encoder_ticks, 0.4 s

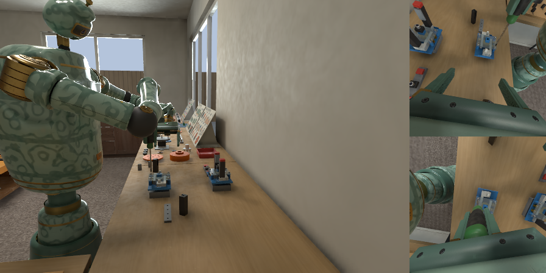R joints 72 1 -73 106 124 -139 -147, 337 63 998, -2 4 -100, 89 46 0, 29. L joints 45 71 -56 109 132 -69 -52, 397 242 940, 0 -71 -71, -100 0 0, 100. Torso joints 354. Base. Camera 455 -958 1216, 11 97 -20, 99 -11 1
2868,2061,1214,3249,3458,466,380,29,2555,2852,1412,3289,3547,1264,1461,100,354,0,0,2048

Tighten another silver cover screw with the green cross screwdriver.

2860,2064,1218,3251,3450,471,381,0,2555,2852,1412,3289,3546,1264,1461,100,354,0,0,2048
